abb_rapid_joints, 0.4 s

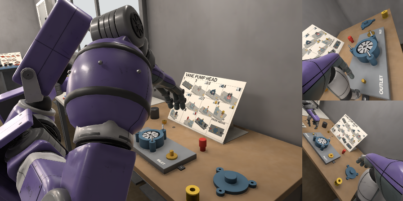R joints 148 86 -59 122 -66 101 -158, 331 -299 324, 0 -1 -100, 91 42 -1, 96, tips 16 -32 111, 21 125 112, 4 125 113, -13 126 109. L joints 134 75 -100 109 103 -56 -17, 500 266 99, 0 1 -100, -67 74 1, 18, tips 15 -24 124, 15 -70 126, 6 -44 74, -10 -41 66. Torso joints 356. Base. Camera 104 -717 517, 44 85 -30, 87 -48 -7
T_ROB_R: MoveAbsJ [148.4,85.6,-58.8,122.4,-65.9,101.0,-158.4], vmax, fine, tool0;
T_ROB_R: g_MoveTo 96.0;
T_ROB_R: Set_thumb [15.5,-32.0,111.2];
T_ROB_R: Set_index [21.2,125.0,111.8];
T_ROB_R: Set_middle [3.6,125.0,112.6];
T_ROB_R: Set_ring [-12.7,126.0,108.6];
T_ROB_L: MoveAbsJ [133.8,75.2,-99.7,109.2,103.4,-55.6,-17.3], vmax, fine, tool0;
T_ROB_L: g_MoveTo 17.8;
T_ROB_L: Set_thumb [15.4,-24.0,124.4];
T_ROB_L: Set_index [15.1,-70.1,125.6];
T_ROB_L: Set_middle [6.1,-43.5,74.2];
T_ROB_L: Set_ring [-9.9,-40.6,65.9];
Set_torso [356.2];
Set_base [0.0,0.0,0.0];

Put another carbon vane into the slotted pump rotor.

T_ROB_R: MoveAbsJ [148.4,85.6,-58.8,122.4,-65.9,101.1,-158.4], vmax, fine, tool0;
T_ROB_R: Set_thumb [15.5,-31.9,111.2];
T_ROB_R: Set_index [21.2,125.4,111.0];
T_ROB_R: Set_middle [3.6,125.9,113.0];
T_ROB_L: MoveAbsJ [133.9,83.9,-98.7,112.0,93.6,-56.0,-2.4], vmax, fine, tool0;
T_ROB_L: g_MoveTo 17.5;
T_ROB_L: Set_thumb [15.2,-23.9,124.3];
T_ROB_L: Set_index [15.6,-69.3,125.4];
T_ROB_L: Set_middle [6.0,-43.7,74.5];
T_ROB_L: Set_ring [-9.9,-40.6,66.0];
